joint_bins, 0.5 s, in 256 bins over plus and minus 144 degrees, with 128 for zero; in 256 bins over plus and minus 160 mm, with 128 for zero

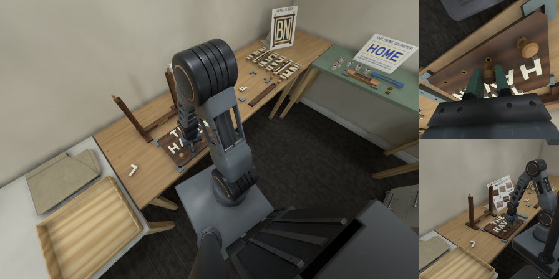R joints -6 22 140 0 16 -167, 351 29 830, 3 0 -100, 14 99 1, 24. Torso joints 486. Base. Head -31 60. Camera -2 132 1497, 43 -26 -87, -52 -86 0

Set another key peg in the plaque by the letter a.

128 129 127 129 129 126 1 128 128 128 128 128 128
